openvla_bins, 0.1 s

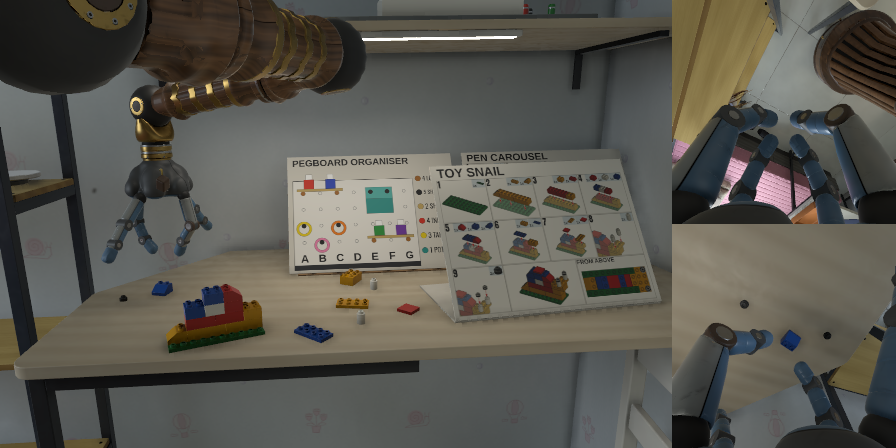R -353 47 1001, 2 98 21, -93 -6 37, 47, tips 0 -33 179, 146 0 157, 0 34 179, -143 0 160. L -799 -78 759, 2 97 23, 99 2 -17, 30, tips 0 25 178, 25 0 178, 0 -25 178, -25 0 178. Camera 374, -2 -97 -23

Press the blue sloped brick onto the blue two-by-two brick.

123 136 137 128 120 126 61 128 128 128 128 128 128 128 128 128 128 128 128 128 128 128 128 128 128 39 128 128 128 128 128 128 128 128 128 128 128 128
